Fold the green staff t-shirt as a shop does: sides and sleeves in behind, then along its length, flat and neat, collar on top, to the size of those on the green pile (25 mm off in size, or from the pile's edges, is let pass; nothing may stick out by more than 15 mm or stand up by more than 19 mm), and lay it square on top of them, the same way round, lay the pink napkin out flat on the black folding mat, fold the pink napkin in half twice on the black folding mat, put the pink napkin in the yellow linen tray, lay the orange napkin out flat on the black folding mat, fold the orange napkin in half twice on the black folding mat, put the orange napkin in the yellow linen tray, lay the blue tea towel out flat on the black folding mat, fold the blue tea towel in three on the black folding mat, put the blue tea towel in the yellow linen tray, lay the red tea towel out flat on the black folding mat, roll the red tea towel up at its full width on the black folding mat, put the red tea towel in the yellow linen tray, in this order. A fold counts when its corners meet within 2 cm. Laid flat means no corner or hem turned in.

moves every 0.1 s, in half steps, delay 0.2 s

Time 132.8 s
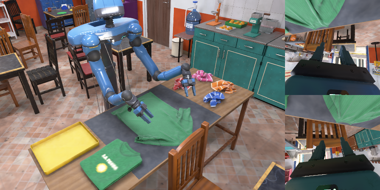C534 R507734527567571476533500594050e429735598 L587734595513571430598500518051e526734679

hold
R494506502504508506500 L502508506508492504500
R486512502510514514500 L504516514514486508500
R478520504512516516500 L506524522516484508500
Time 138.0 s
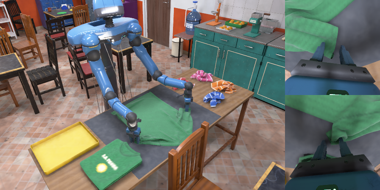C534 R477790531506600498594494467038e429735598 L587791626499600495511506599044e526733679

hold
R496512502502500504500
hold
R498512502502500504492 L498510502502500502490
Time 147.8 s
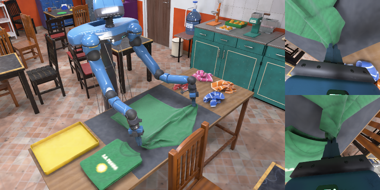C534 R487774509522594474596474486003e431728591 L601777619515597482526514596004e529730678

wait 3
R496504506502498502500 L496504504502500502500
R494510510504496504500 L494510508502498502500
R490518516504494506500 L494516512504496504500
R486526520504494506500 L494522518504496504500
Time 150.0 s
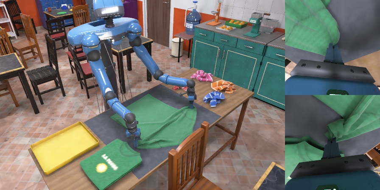C534 R479787518514598484599485493003e429733595 L598788627509599489517509598004e528732681

R500498502
hold
R500500500500500500510
hold
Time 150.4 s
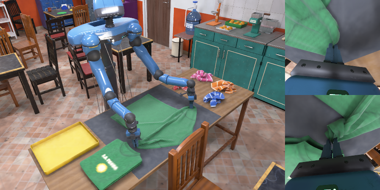C534 R479787518514598484599485493010e428733595 L598788627509599489517509598004e528732681

hold
hold
hold
hold
R498502500500500500510
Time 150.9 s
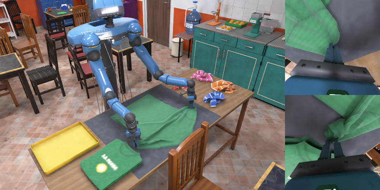C534 R479786518514598484599485493020e429733595 L598788627509599489517509598004e528732681

hold
R496500502
R496482502
R498460502
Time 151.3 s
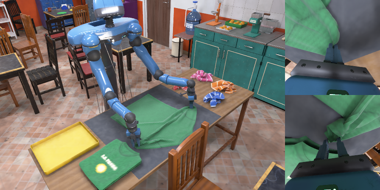C534 R479786518514598484599485494029e429733595 L598788627509599489517509598004e528732681

R500438500
R498430504500500502504
R494436512494492502500
R490446520490482504507
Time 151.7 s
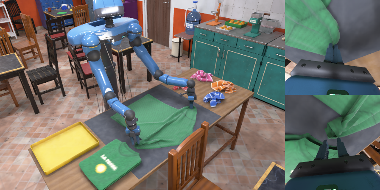C534 R479779519514598484599485493030e429733595 L598788627509599489517509598004e528732681

R486454530488478504500
R481456540486480504503
R479456552486480504500
R479456560488478506503
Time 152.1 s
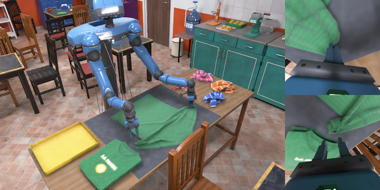C534 R477766523514597479599487505037e428736598 L598788627509599489517509598004e528732681

R477460562488478506500
R477464558486478504504
R479468552486478504500
R481474544488480506503
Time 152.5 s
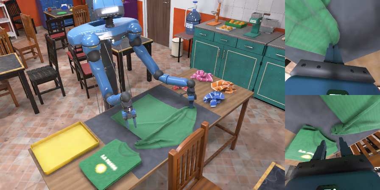C534 R472756535515595471597491522043e424743607 L598788627509599489517509598004e528732681

R487482532488480506500
R492488520488480504500
R496494510492486502500
hold
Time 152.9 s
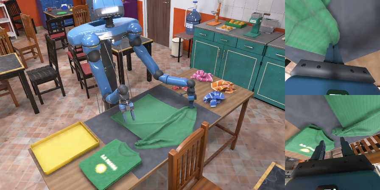C534 R468750544517592464593498538050e421747615 L598788627509599489517509598004e528732681

hold
hold
hold
R500498502
R500492502e502492498 Le500492500
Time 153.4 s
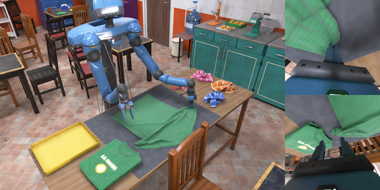C534 R468749546518590462590500543050e420748616 L598788627509599489517509598004e528732681

R500482500e502482498 L500500500e500482500
R500474500e500474498 Le500474500
R498470500e500468500 Le500468500
R498466502e500464500 Le500464500
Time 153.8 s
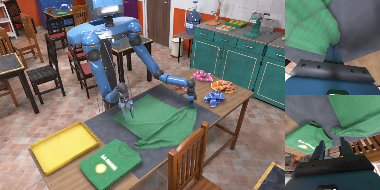C534 R468747546518590462590500543050e420746616 L598788627509599489517509598004e528731681

R500464502e500464500 Le502462498
R500464500e500464500 Le502462498
R500466500e500466500 Le502462498
R500472500e500470500 Le502468498
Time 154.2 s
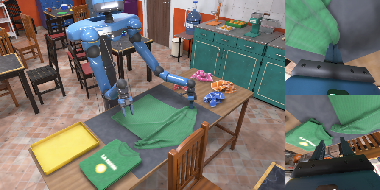C534 R468739546518590462590500543050e420739616 L598788627509599489517509598004e528723680

R500480500e500478500 L498498502e502476498
R500486500e500488498 Le502486500
Re502496498
L500500500
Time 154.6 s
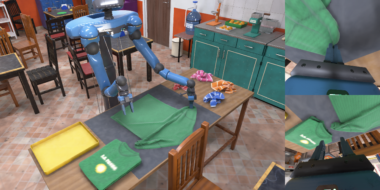C534 R468733546518591462590500543050e420732616 L598788627509599489517509598004e529716680

hold
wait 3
L500498502 B500501499
B500502498
L502500504500498500500 B499502497
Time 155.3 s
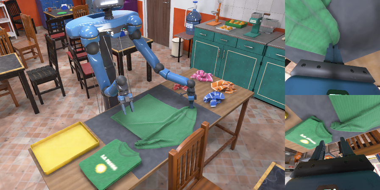C534 R468733546518590462590500543050e420732616 L598788627509599489517509598004e529715680

R500500502 L502500506 B498503496
L500500506500498500500 B498504495
L502498508500498500500 B498504494
L504498508500496500500 B498504493
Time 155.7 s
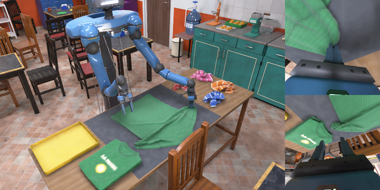C534 R467733546518590461591500542050e420732617 L598788627509599489517509598004e529716680

L502500508 B498506492
L502500508500498500500 B497507492
L506498510500496500500 B496507491
L506498512500494500500 B496507490
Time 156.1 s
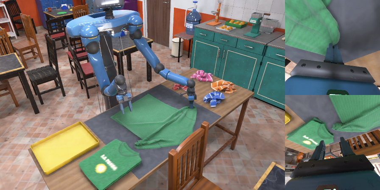C534 R465733547517590461591500540050e419732620 L598788627509599489517509598004e530716681

L502498512 B496508489
L502498512500496500500 B496509488
L504500512500494500500 B496509487
L506500514500494500500 B496510486
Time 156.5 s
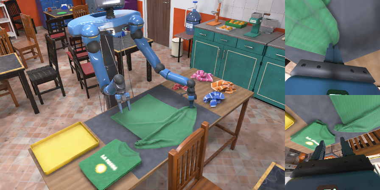C534 R462733550516590461593500538050e418732623 L598788628509599489517509598004e531717683

L506500516500494500500 B495511486
L506500516500494500500 B495511485
L506500516500494500500 B494511484
L504498516500494500500 B494512484
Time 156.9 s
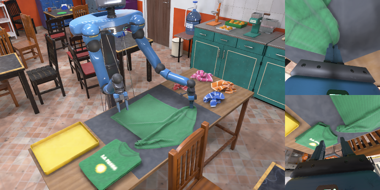C534 R458733553514590460594500534050e417732628 L598788628509599489516509598004e532718684

L504498518500494500500 B494512483
L506500518500492500500 B494513483
L508500518502492500500 B494513482
L508500520500492500500 B494514482
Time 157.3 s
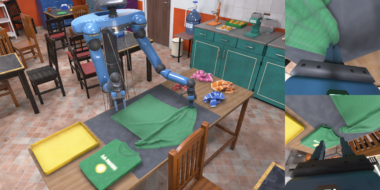C534 R452733556512590459596500529050e416732634 L598788628509599489517509598004e533719686

L506500520500492500500 B494514481
L506500518500494500500 B493514481
L508498520500492500500 B493514480
L506498522500492500500 B493515480
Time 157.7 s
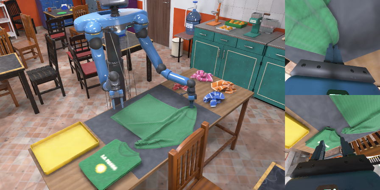C534 R448733561510590459597500523050e415732640 L598788628509599489516509598004e535721688

L506500520500492500500 B493515480
L508500520500492500500 B493515480
L508500520500492500500 B493515479
L506500522500492500500 B493516479
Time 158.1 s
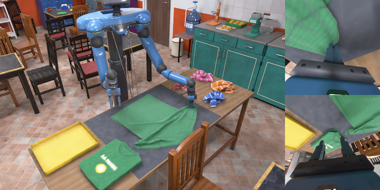C534 R442733566508590458598500517050e415732647 L598788628509599489516509598004e537722691

L508500522500492500500 B493516479
L508498522500490500500 B493515479
L508500520500490500500 B493515479
L506500520502492500500 B493516479
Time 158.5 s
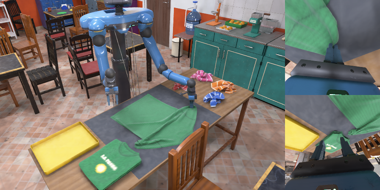C534 R437733572505590458599500511050e415732655 L599788629509599489516509598004e539724693

L506500522502492500500 B492516479
L508500522500492500500 B492515479
L508498522498492500500 B493515479
L506498520500492500500 B493515479
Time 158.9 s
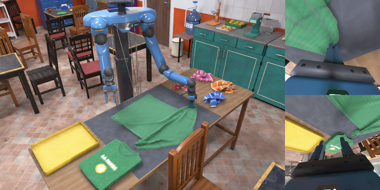C534 R432733579502590457600500504050e415732662 L599788629509599490516509598004e541726695

L506500520500492500500 B493515479
L508500520500492498500 B493515480
L508500520500492500500 B493515480
L506500520500492500500 B493514480
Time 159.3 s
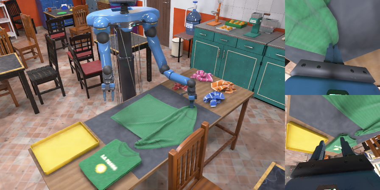C534 R427733585499590457600500498050e416732670 L599788629509599489516509598004e543727697

L506498520500492500500 B494514481
L506500520502492500500 B494514482
L506500518500492500500 B494514482
L506500516500492500500 B494513482
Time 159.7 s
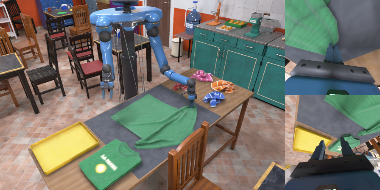C534 R423733592497590457600500492050e417732677 L599788629509599489516509598004e546729699

L506500518500494500500 B494512483
L506498516500494500500 B494512483
L506498516500494500500 B494512484
L506500516500494500500 B495511485
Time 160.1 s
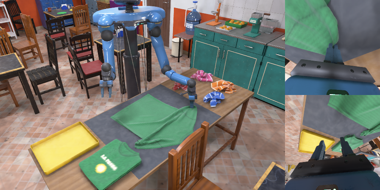C534 R420733598494590458599500486050e419732683 L599788629509599489516509598004e548730700

L506502516500494500500 B495511486
L504500514500494500500 B495510486
L504500512500494500500 B495510487
L504498512 B496509488
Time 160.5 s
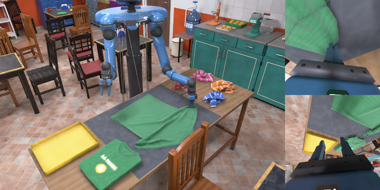C534 R418733603492590458598500482050e421732688 L600788629509599489516509598004e550731702

L504498512500496498500 B496508488
L504500512502494500500 B496507489
L502500510502496500500 B497508490
L504500508500496500500 B497507491
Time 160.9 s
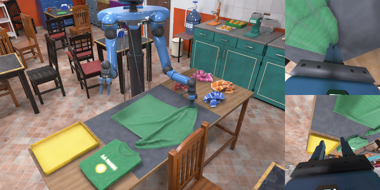C534 R416733607491590458598500478050e422732693 L600788629509599489516509598004e551732703

L504500508 B497506492
L502500508500498500500 B497505493
L500498506500498500500 B498505493
L502498506500498500500 B498504494
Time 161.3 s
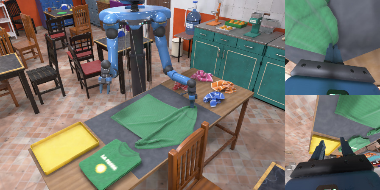C534 R415733611489590459597500475050e423732696 L600788629509599490516509598004e553732703

L502500504500498500500 B498503496
L500500504500498500500 B499502497
L500500504 B500502497
hold
